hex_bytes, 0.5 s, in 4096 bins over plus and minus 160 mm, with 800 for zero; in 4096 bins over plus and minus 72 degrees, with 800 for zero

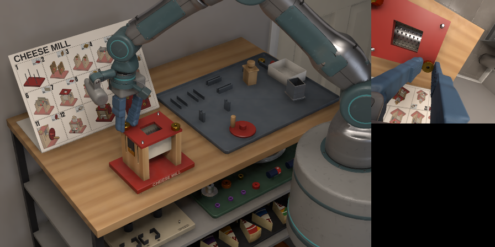R -169 1011 1372, -8 99 -7, -75 -11 -65, 24. Base. Camera 1165, 0 59 81, 100 -1 0

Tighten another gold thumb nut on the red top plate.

7B27E67FE80179BB8FFFA800800800
